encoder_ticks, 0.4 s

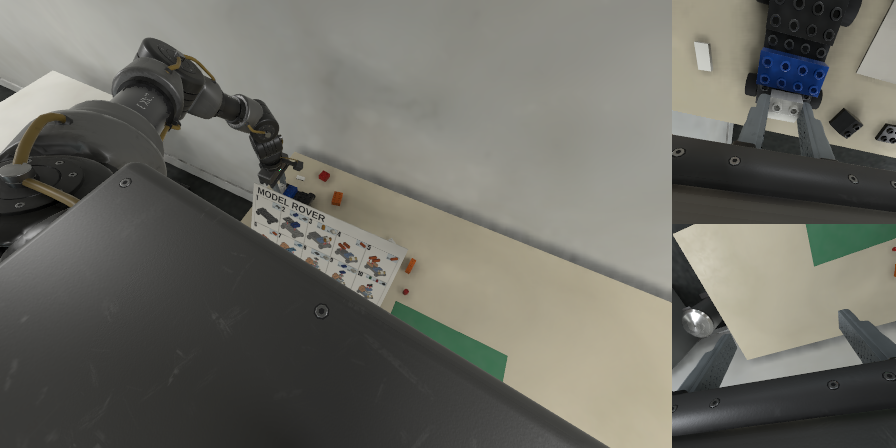R joints -4 135 2 124 -58 34 136, 357 -478 549, 0 0 -100, 0 100 0, 110. L joints 71 48 -125 70 -39 2 -145, 473 492 66, 1 0 -100, -99 -12 -1, 30. Torso joints 884. Base. Head 32 62. Camera 105 34 831, 40 25 -88, 53 -85 0
2000,3589,2067,3456,1390,2438,3600,110,2850,2589,622,2842,1609,2076,395,30,884,0,0,2048,2411,2752

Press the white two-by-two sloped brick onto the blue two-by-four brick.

2000,3589,2066,3456,1390,2438,3599,110,2845,2585,622,2836,1612,2076,396,16,884,0,0,2048,2411,2752
